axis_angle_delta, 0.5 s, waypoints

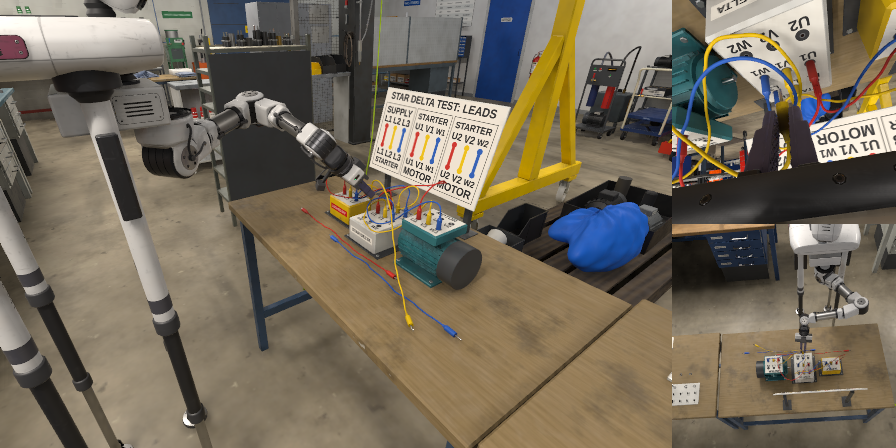R 730 -182 182, 67 -10 -74, 14 99 0, 11. Base. Camera 96 -963 610, 49 74 -47, 83 -55 -1

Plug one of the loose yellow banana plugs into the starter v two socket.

position: 0.4 0.0 -0.4; rotation: 0.26 -0.66 -0.70 0.1; gripper: 0.0
